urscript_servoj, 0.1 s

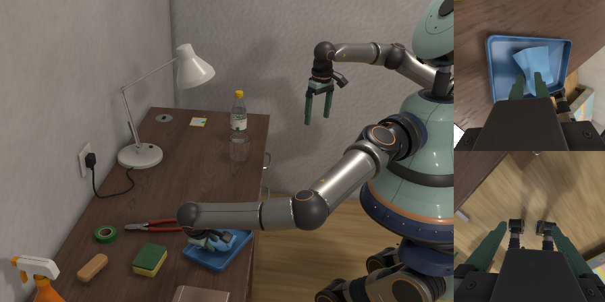R joints 103 2 -83 80 -79 99 -100, 408 49 229, 0 0 -100, 0 -100 0, 80. L joints 112 105 -126 71 124 -79 -11, 281 575 40, 28 -48 -83, 42 -72 56, 17. Torso joints 265. Camera -561 1172 950, 68 -52 -51, -60 -80 1
servoj([1.7906, 0.0376, -1.4513, 1.3966, -1.3740, 1.7317, -1.7535]) # right
rq_move(0) # right
servoj([1.9576, 1.8351, -2.2022, 1.2328, 2.1648, -1.3711, -0.1870]) # left
rq_move(200) # left
set_torso([0.265])

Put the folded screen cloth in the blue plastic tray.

servoj([1.7903, 0.0385, -1.4512, 1.3973, -1.3741, 1.7315, -1.7536]) # right
servoj([1.9049, 1.8611, -2.0290, 1.3213, 2.0116, -1.4369, -0.0567]) # left
